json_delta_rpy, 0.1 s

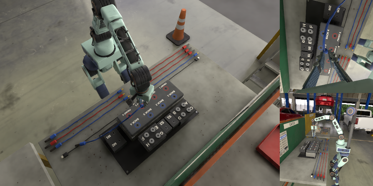R 547 -90 291, -4 7 -100, -90 -44 1, 16. Base. Camera 881 -370 1161, -39 31 -87, 63 78 -1

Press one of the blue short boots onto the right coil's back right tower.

{"arm": {"position": {"x": 11.2, "y": -3.5, "z": -1.2}, "rotation": {"roll": -2.7, "pitch": -1.3, "yaw": 1.8}, "grip": 0.07}}
